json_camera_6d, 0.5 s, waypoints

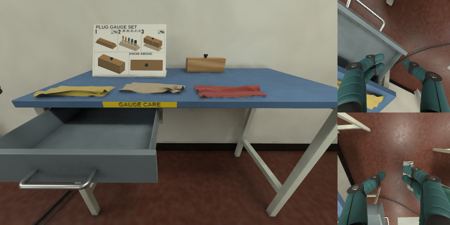R 403 17 93, 0 87 49, 0 49 -87, 36, tips 0 -27 146, 12 26 146, -12 26 147. L -396 -21 253, -2 89 46, -85 23 -48, 41, tips 0 30 146, 12 -29 147, -12 -29 147. Base. Head 0 29. Camera 1044, 0 -88 -48
{"right": {"position": [0.403, 0.017, 0.093], "rotation": [1.000, 0.006, -0.001, -0.004, 0.486, -0.874], "gripper": 0.036, "thumb": [0.000, -0.027, 0.146], "index": [0.012, 0.026, 0.146], "middle": [-0.012, 0.026, 0.147]}, "left": {"position": [-0.396, -0.021, 0.253], "rotation": [0.533, 0.401, -0.745, -0.846, 0.233, -0.480], "gripper": 0.041, "thumb": [0.000, 0.030, 0.146], "index": [0.012, -0.029, 0.147], "middle": [-0.012, -0.029, 0.147]}, "base": [0.000, 0.000, 0.000], "head": [0.001, 0.499]}

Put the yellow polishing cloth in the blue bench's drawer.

{"right": {"position": [0.403, 0.017, 0.093], "rotation": [1.000, 0.006, -0.001, -0.004, 0.486, -0.874], "gripper": 0.036, "thumb": [0.000, -0.027, 0.146], "index": [0.012, 0.026, 0.146], "middle": [-0.012, 0.027, 0.147]}, "left": {"position": [-0.477, -0.057, 0.275], "rotation": [0.009, 0.459, -0.888, -1.000, -0.010, -0.016], "gripper": 0.041, "thumb": [0.000, 0.030, 0.146], "index": [0.012, -0.029, 0.147], "middle": [-0.012, -0.029, 0.147]}, "base": [0.002, 0.000, 0.000], "head": [0.002, 0.498]}
